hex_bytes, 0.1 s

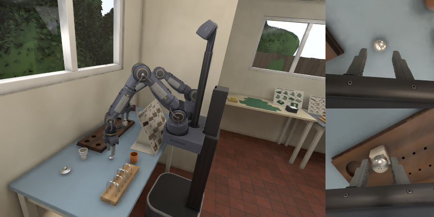R -247 637 1259, 0 100 0, -64 0 -77, 39. L -247 659 852, 0 100 0, 67 0 -74, 46. Base. Camera 721, 4 37 93, 99 -11 0

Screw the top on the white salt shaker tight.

8047FF7F980180056EA65800800800800800800946800800800
